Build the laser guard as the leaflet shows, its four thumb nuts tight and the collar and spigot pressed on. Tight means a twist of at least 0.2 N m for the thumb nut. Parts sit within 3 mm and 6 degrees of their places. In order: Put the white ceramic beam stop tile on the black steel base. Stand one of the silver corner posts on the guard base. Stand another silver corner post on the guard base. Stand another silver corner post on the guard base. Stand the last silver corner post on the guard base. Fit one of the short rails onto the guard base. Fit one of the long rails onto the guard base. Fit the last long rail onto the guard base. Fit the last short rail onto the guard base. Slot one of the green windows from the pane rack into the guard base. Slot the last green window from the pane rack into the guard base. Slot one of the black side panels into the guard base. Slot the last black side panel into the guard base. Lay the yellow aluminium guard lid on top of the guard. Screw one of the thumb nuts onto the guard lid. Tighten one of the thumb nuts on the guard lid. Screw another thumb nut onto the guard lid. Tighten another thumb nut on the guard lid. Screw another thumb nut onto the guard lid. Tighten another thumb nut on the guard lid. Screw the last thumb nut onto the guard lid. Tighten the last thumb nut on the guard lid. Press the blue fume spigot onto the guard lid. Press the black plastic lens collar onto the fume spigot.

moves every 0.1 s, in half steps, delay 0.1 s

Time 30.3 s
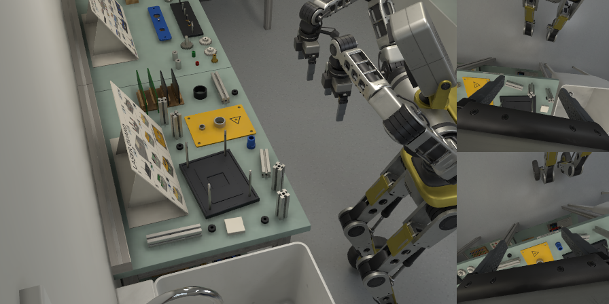C547 R566815640500600500515500401110e624761684 L579798571500600500515500401110e609757507

hold
R499504507500502500500
R496512517500506500500
R491526532500514500500
R488540550500522500500
R483552565500528500500
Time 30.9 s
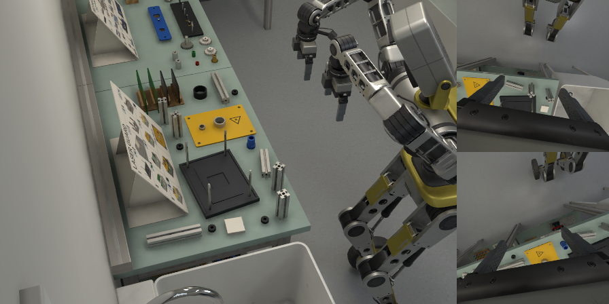C547 R565819645500600500508500400110e624763685 L579798571500600500515500401110e609757507

R480558573500532500500
R480556573500532500500
R482552568500530500500
R487542553501524502500
R491530536503516501500
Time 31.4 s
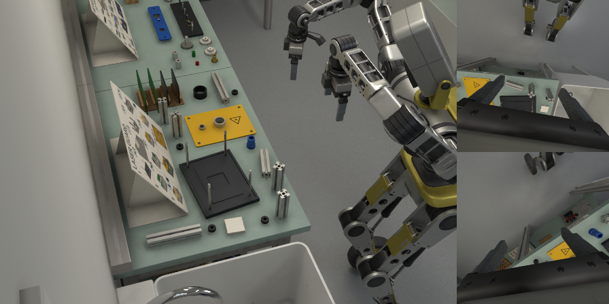C547 R560834663500600499480499402110e626773693 L579798571500600500515500401110e609757507

R496514521502510499500
R497506508
hold
R500500500
hold
hold
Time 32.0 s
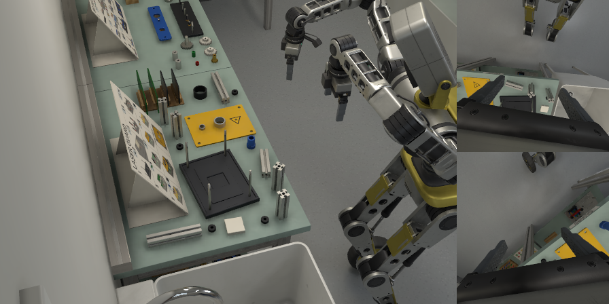C547 R559837667500600500474500403110e626776694 L579798571500600500515500401110e609757507

R500494500e501490497 L500496500
R500482500e501478497 L500482500e500482500
R500466500e502464499 L500466500e500466500
R500452500e502456499 L500452500e501456502
R500444500e501452497 L500446500e501454504
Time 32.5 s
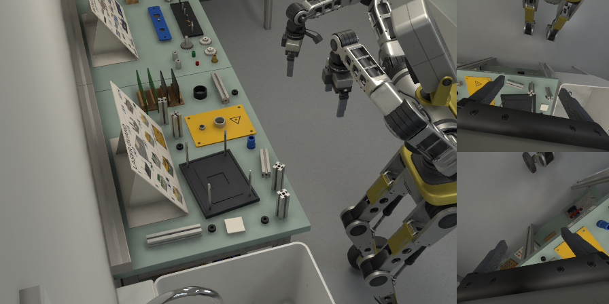C547 R559831667500600500474500403110e626772694 L579793571500600500515500401110e609753507

R500452500e502456499 L500452500e501456502
R500456500e500458500 L500456500e500458500
R500460500e500458500 L500460500e500458500
R500460500e500458500 L500460500e500458500
R500468500e501462502 L502468499e499460496
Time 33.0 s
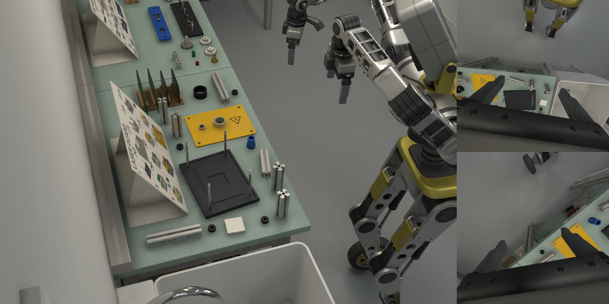C547 R559819667500600500474500403110e626760694 L579780571500600500515500401110e610741507

R500482500e499474503 L500482500e497472497
hold
hold
hold
hold
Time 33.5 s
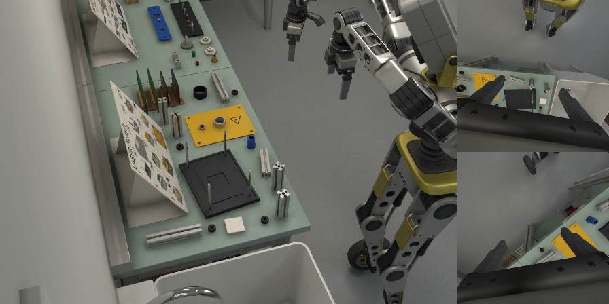C547 R559815667501600500474500403110e626754694 L579777571500600500515500401110e609736507

hold
B500500495
B500500485
R500500500 B500500471
R501500502 B500500457
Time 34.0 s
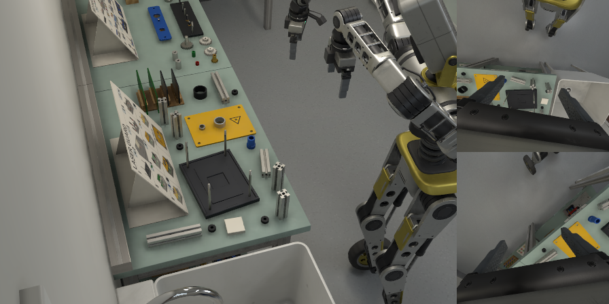C547 R562815670500600500471500404110e628754695 L579777573500600500512500401110e608736508

L501500502 B500500445
R503500501 B500500436
R503500501 L501500502 B500500429
B500500425
B500500425
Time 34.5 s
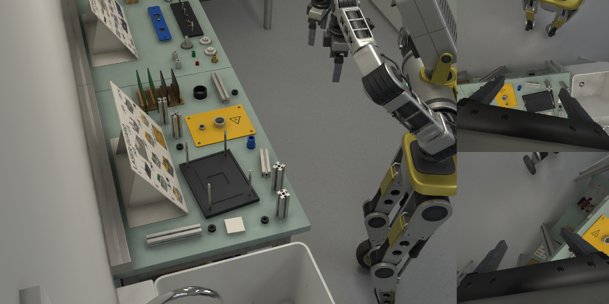C547 R586815691500600500451500413110e654754700 L580777593500600500490500401110e595736521

B500500427
B500500432
B500500439
B500500449
B500500461
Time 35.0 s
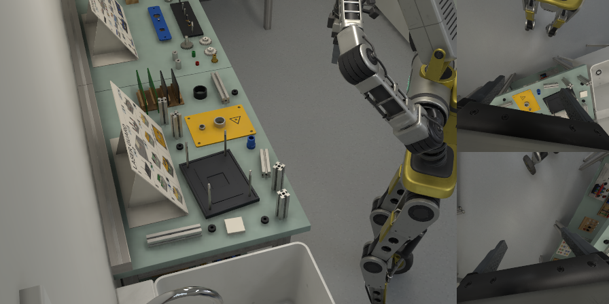C547 R617815707500600500430500428110e686754698 L587777613500600500465500406110e583736541

B500500475
R497500499 L499500498 B500500489
B505500498
R497500499 B515500501
L496500500 B526500501
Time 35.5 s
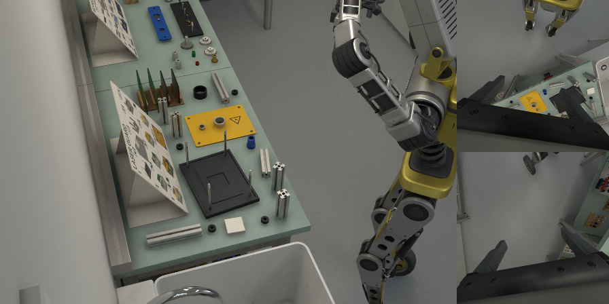C547 R624815710500600500426500433110e695754696 L589777618500600500459500409110e579736548

R494502502 B537500500
B547500500
B555500500
B561500500
B565500500
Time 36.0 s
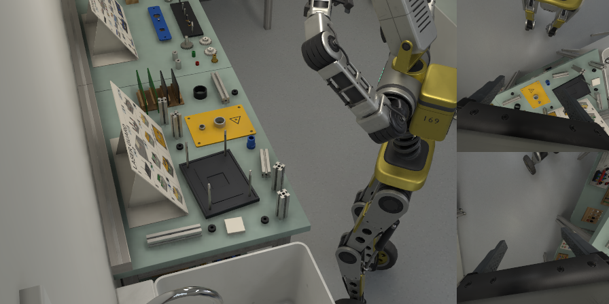C547 R602815719500600500426500433110e675754705 L567777627500600500459500409110e560735556

B567500500
B567500500
B564500500
B560500500
B555500500
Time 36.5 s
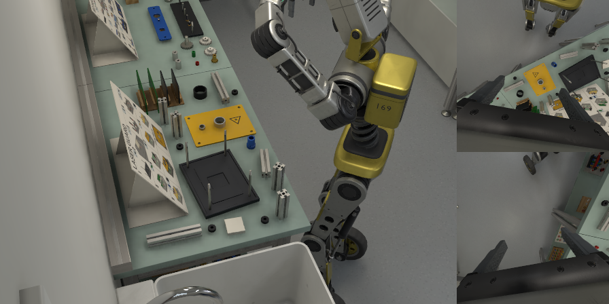C547 R570815734500600500426500433110e643754719 L534777642500600500459500409110e528736570

B547500500
B538500500
B528500500
B517500500
B506500501
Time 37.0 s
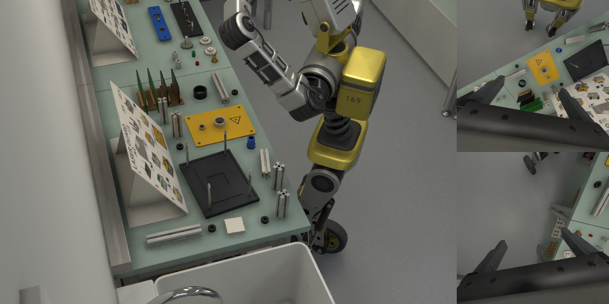C547 R550815743500600500426500433110e622754729 L514777651500600500459500409110e507736580

B500500506
B498500515
L500500500 B499500525
B501500534
R497500499 B501500542
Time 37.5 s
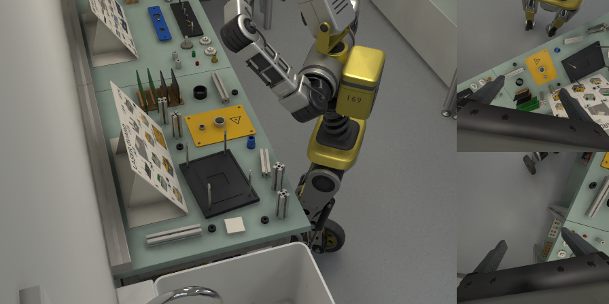C547 R543815740500600500430500429110e616754730 L513777647500600500464500407110e507736577

R497500499 L499500498 B501500551
B500500558
B500500564
B500500570
B500500575
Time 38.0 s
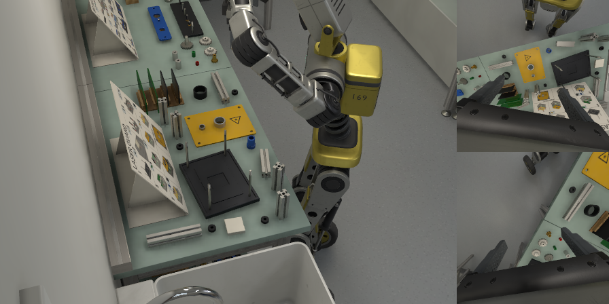C547 R517815728500600500446500416110e591754733 L506777630500600500485500401110e515736561

R497500499 L499500498 B500500579
B500500581
B500500582
B500500582
B500500582
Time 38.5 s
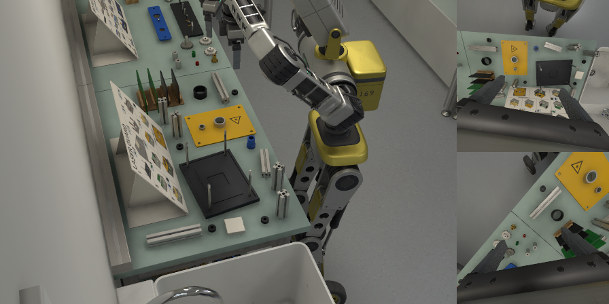C547 R485815701501600500473500404110e555754728 L504777604500600500514500401110e532736542

B500500581
B500500578
B500500573
B500500568
B500500562
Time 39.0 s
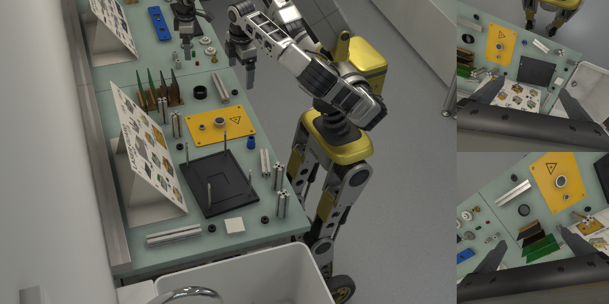C547 R463815667501600500502500400110e522754713 L510777580500600500542500409110e554736528

R501500502 B500500555
B500500547
R501500502 L499500503 B500500539
B500500531
R501500502 B500500522
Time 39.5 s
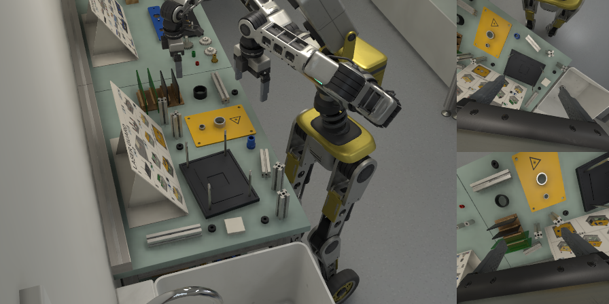C547 R455815644500600500520500402110e504754698 L516777566500600500558500418110e571736523

B500500512
R501500502
hold
hold
hold
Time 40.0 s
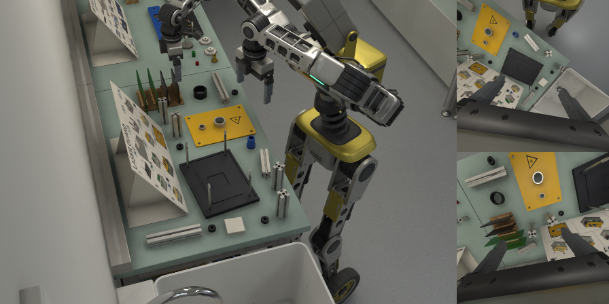C547 R454815640500600500523500403110e500754695 L517777564500600500560500420110e575736522

L500500500
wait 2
L498514490500494500500
L494532479500488500495
L490556463500480500500
L484576450500472500496
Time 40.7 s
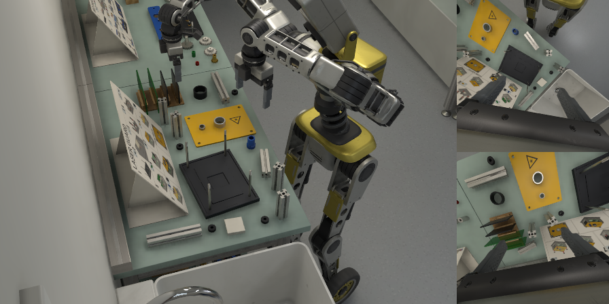C547 R455815640500600500523500403110e500754695 L517781561500600500565500424105e575737520

L483590440500466500500e503528464
L482594438500464500496e502528467
L483594440500464500500e500532468
L482594438500464500496e496536469
L482594438500464500500e496538474
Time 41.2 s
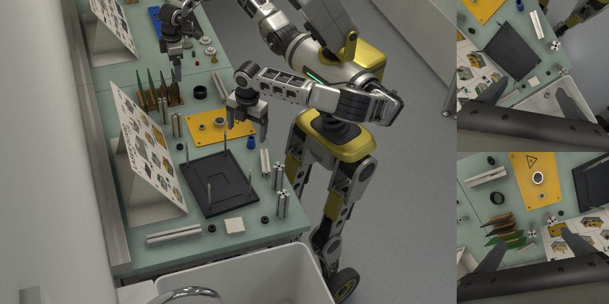C547 R455815640500600500523500403110e500754695 L512806546500600500585500448093e575745511

L482594438500464500495e492540475
L482594438498464501500e489540478
L480594439499464503496e488542481
L481596441501464502500e487546484
L483596442500464500496
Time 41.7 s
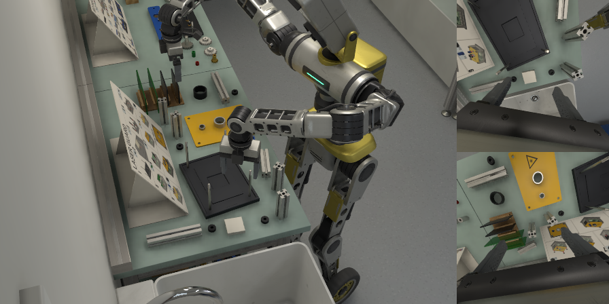C547 R455815640500600500523500403110e500754695 L507831529500600500598500479084e572755505

L486600449498464501500
L488604460498466501497
L491604471500466500500
L493598481500468500500
L496576491499478503500
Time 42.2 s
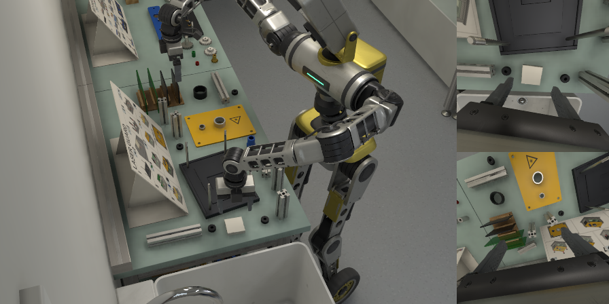C547 R454815640500600500523500403110e500754695 L504859518501600500599499512077e567770503

L499550496499490503500
L500524500
hold
L500500500500500500500
hold
L500502500
L500514500
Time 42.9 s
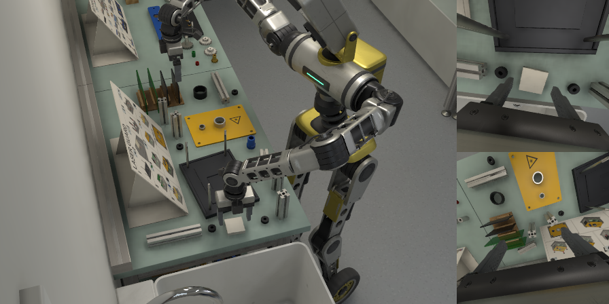C547 R454815640500600500523500403110e500754695 L503868517500600500598500519077e564777503

L500528500e499528496
L500534500e501538493
L502528499
L502516499
L500506500500500500500
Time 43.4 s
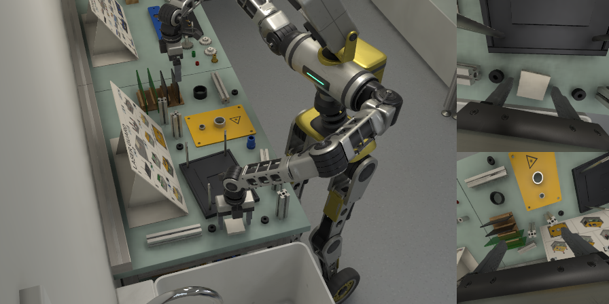C547 R454815640500600500523500403110e500754695 L503874517500600500598500519077e564783502

hold
L500500500500500500460
L500500500500500500460
L500500500500500500460
L500500500500500500490
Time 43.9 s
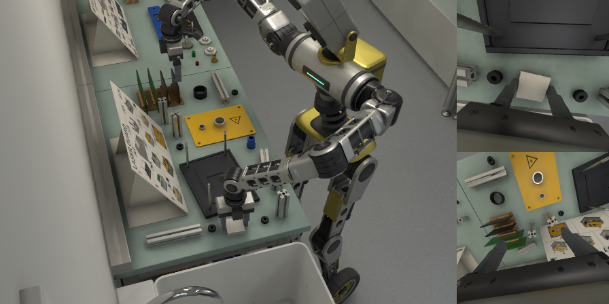C547 R455815640500600500523500403110e500754695 L503875517500600500598500519055e564784502

L500500500500500500490
L500500500500500500490
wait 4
L500484500
L500464500
L498434501500498500500
L499412503500496500500
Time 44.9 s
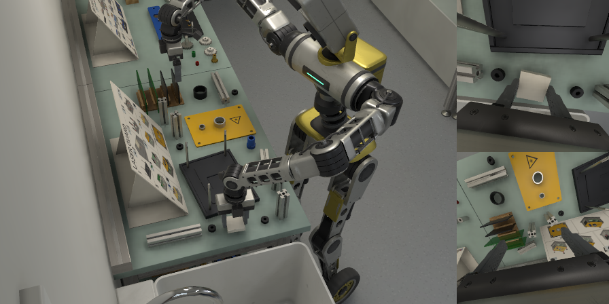C547 R454815640500600500523500403110e500754695 L504870517500600500598500519055e565782502

L498398505500494500500
L496394512500494500500
L493400526502492499500
L489412541500492500500
L482440563500494500500e479460534
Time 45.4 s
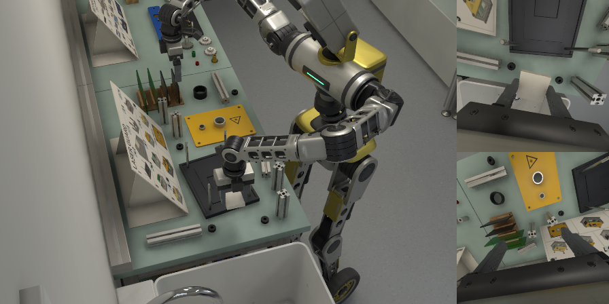C547 R455815640500600500523500403110e500754695 L502844521500600501597500525055e569768502

L475466583500494500500e464474545
L472482597499492498500
L470488603500492500500
L470492603501492502500
L471498600501492502500
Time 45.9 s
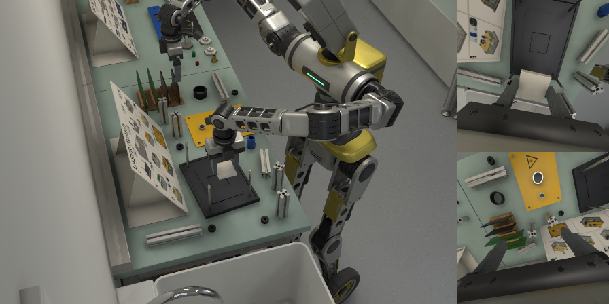C547 R454815640500600500523500403110e500754695 L495836545500600500595500532055e559762513

L477518582500492500500
L482544563502494499500
L489574537502494499500
L495594519500494500500e476544520
L499600507
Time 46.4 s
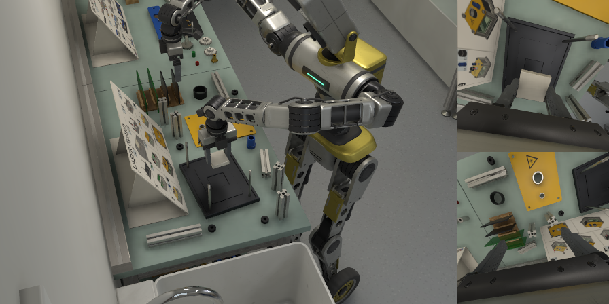C547 R454815640500600500523500403110e500754695 L491848562501600500592499538055e549768526

L499594503
L499572498
L500546500
L500520500
hold
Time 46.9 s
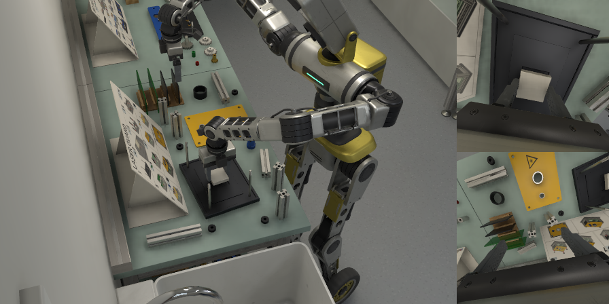C547 R454815640500600500523500403110e500754695 L490867563500600500592500539055e545779528

hold
L501508497
L501516497
L499520498
L500516500
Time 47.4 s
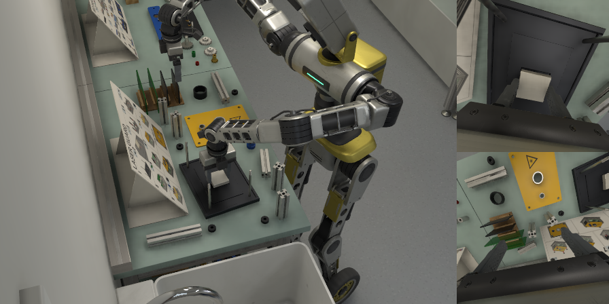C547 R454815640500600500523500403110e500754695 L491870562500600500592500539055e545781529

L500510500
hold
hold
hold
L500502500500500500519
hold
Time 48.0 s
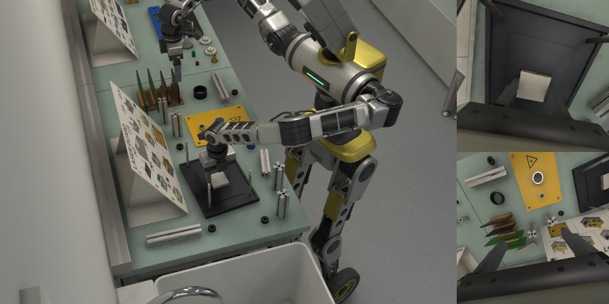C547 R455815640500600500523500403110e500754695 L490871563500600500592500539055e545783529

hold
hold
L500492500
L500478500
L500452500500498500500
L502426499500494500500
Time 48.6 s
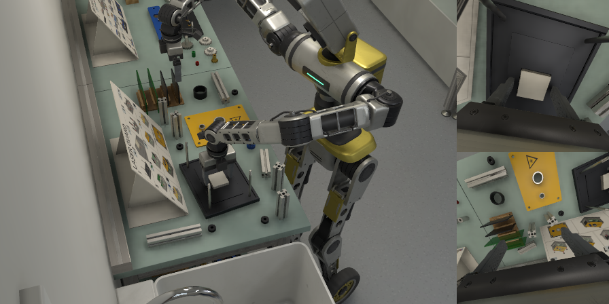C547 R454815640500600500523500403110e500754695 L490869562500600500592500539074e545781529

L508410499500488500494
L521404498500480500500
L542412496500476500491
L566432493500474500500
L587454491499474498495
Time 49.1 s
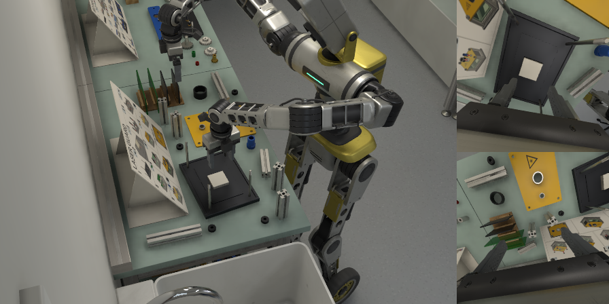C547 R454815640500600500523500403110e500754695 L495847562499600500586501551063e551766524

L600468490501474497500
L604474491502474499495
L605476488500474500500
L603478489499474498496
L600484490501474497500
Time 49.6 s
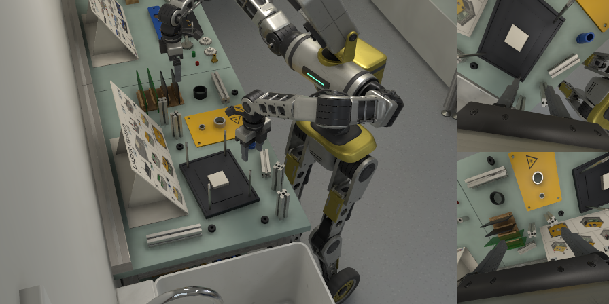C547 R454815640500600500523500403110e500754695 L521837559499600500572501570053e567751513

L582502491501476497497
L560528493501480497500
L535542497499486498500
L514542499
L504530500500498500500e485504506
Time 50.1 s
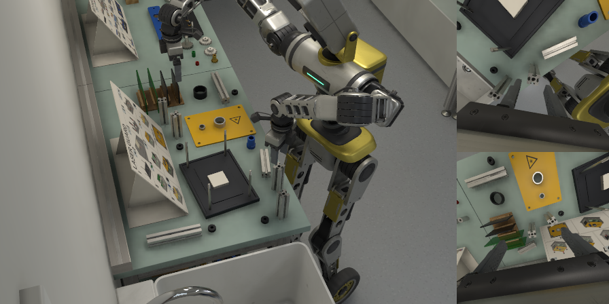C547 R455815640500600500523500403110e500754695 L539840557500600500557500582046e576746509

L500514500
hold
hold
hold
L500514500
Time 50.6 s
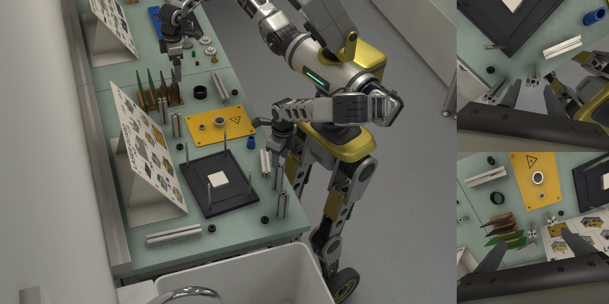C547 R454815640500600500523500403110e500754695 L540844557500600500556500583046e574747510

L500534500501498497500
L500554500
L500564500500500500500
L500554500
L501534502
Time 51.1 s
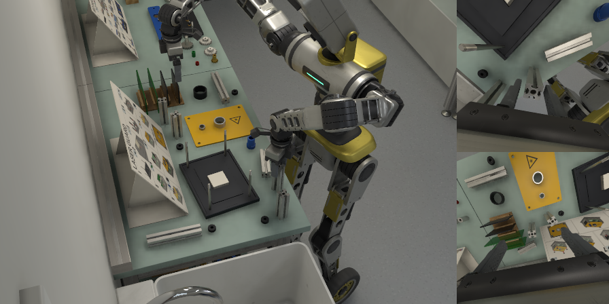C547 R454815640500600500523500403110e500754695 L540856557501600500555499583046e568752511

L500516500
hold
L500500500
L501500502500500500460
L500500500500500500460
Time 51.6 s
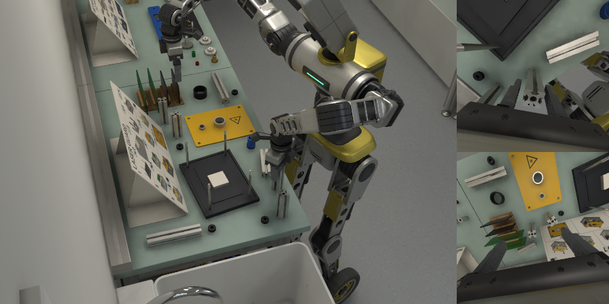C547 R455815640500600500523500403110e500754695 L540859557500600500555500583046e566755511

L500500500500500500460
hold
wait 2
L500486500
L500468500500502500500
L497442499500510500500
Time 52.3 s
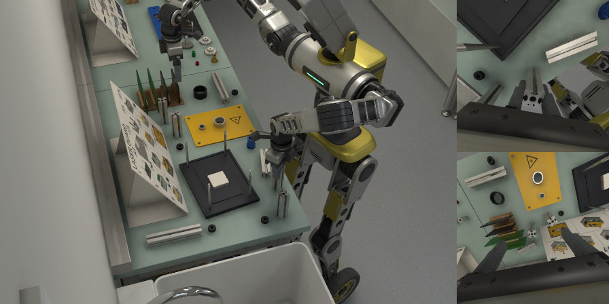C547 R454815640500600500523500403110e500754695 L540857557500600500555500583030e566754511

L495422498500520500500e544462491
L486408493500526500500
L476406488500530500500
L460410481500530500500
L447418476500530500500
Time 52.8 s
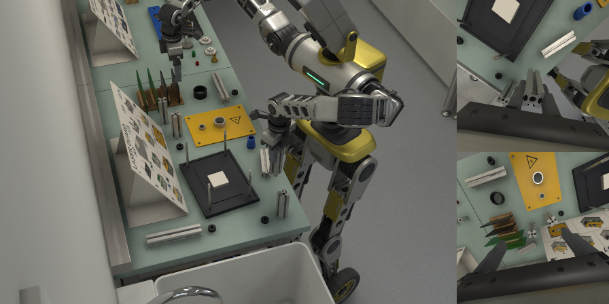C547 R455815640500600500523500403110e500754695 L536835555500600500572500570030e577746508

L439424473500530500500
L439428471500530500500
L444436473500528500500
L451452479500524500500e485498510
L462486485500520500500
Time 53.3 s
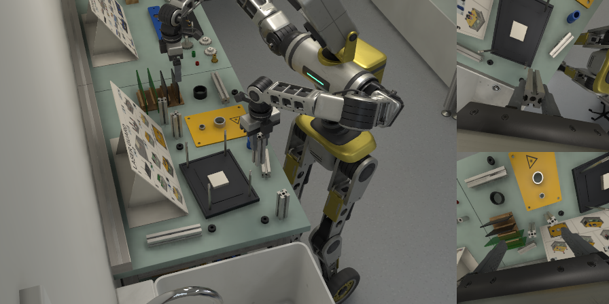C547 R454815640500600500523500403110e500754695 L521816548501600500587499549030e578747507

L474518489498516501500
L488534492498510501500
L497532497
L500520500500502500500
hold
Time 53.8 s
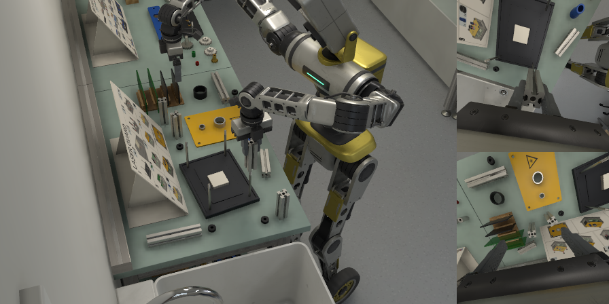C547 R454815640500600500523500403110e500754695 L516821546501600500592499539030e574750507

hold
hold
L500508500501500502500
L500518500
L500528500
L501534502
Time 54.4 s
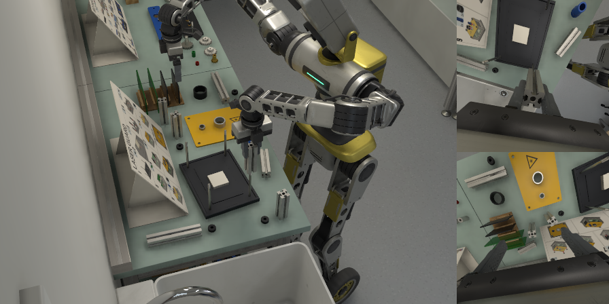C547 R454815640500600500523500403110e500754695 L516824546500600500592500539030e574751507

L501552502
L500570500
L500582500e478532498
L500584500e477532501
L500578500e478534500
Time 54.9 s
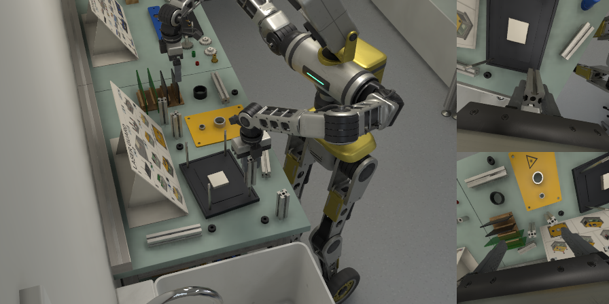C547 R454815640500600500523500403110e500754695 L516842546500600500592500539030e569757506

L500568500e479532502
L500548500
L500528500
L500512500
hold
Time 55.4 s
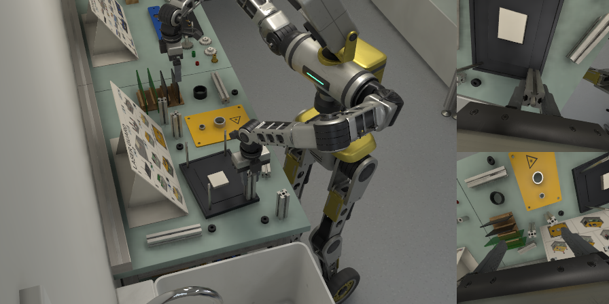C547 R454815640500600500523500403110e500754695 L516855546500600500592500539030e565765506

hold
L500502500500500500514
hold
hold
hold
